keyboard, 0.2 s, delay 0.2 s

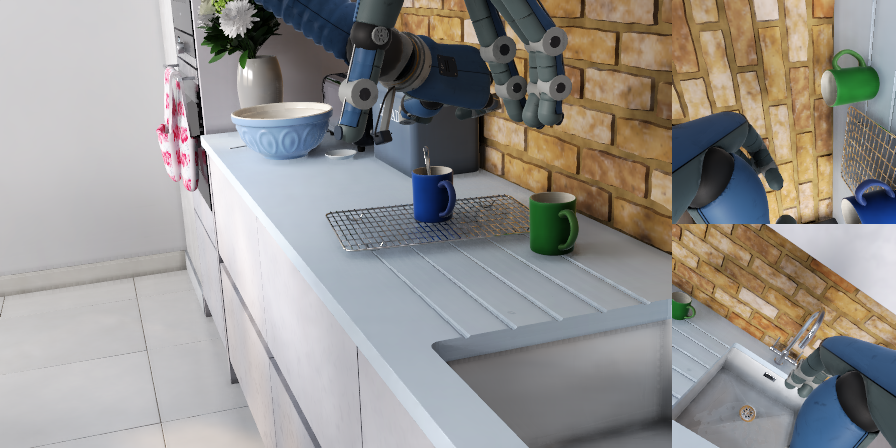R 95 139 827, 0 100 0, 96 0 28, 154, tips 26 -17 196, 37 167 198, 7 168 200, -22 168 194. L 174 258 1486, -7 45 89, -99 4 -10, 21, tips 29 -42 176, 31 -108 178, 11 -70 119, -18 -65 106. Camera 496, -2 29 96, 100 6 0

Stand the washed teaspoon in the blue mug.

esc
